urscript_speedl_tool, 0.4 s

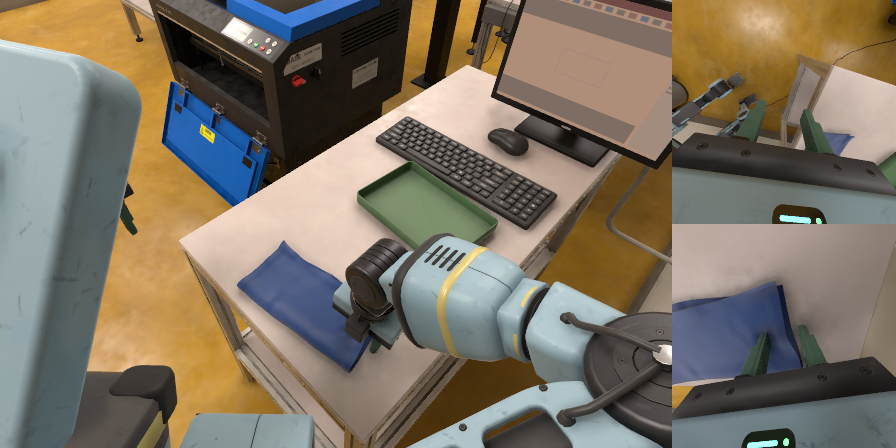R 43 648 310, -6 100 5, 78 8 -62, 39. L -365 502 414, -1 100 0, 68 0 73, 49. Camera 663, 0 75 66, 100 1 0

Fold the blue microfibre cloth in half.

speedl(in_tool([0.001, -0.009, 0.000, 0.01, 0.00, 0.00]), a=5) # right
rq_move(168) # right
speedl(in_tool([0.000, 0.000, 0.000, 0.00, 0.00, 0.00]), a=5) # left
rq_move(142) # left
